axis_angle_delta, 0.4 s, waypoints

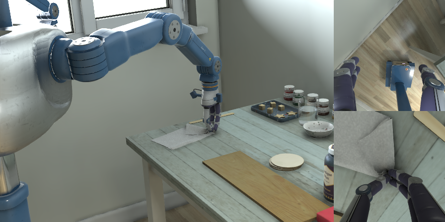R 642 -405 26, -2 1 -100, 97 -24 -2, 0, tips 0 -6 147, 12 6 148, -12 6 148. L 660 225 228, 0 0 -100, 0 -100 0, 126, tips 0 75 145, 12 -74 147, -12 -74 147. Camera -1117 -874 759, 88 32 -34, 31 -95 -8

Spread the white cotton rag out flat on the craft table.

right position: 0.4 -0.1 -0.2; rotation: -0.17 -0.07 0.98 0.2; thumb: 0.0 1.5 -0.7; index: 0.0 -1.1 -0.5; middle: 0.0 -1.1 -0.5
left position: 0.0 0.0 0.0; rotation: 0.01 -1.00 -0.01 0.1
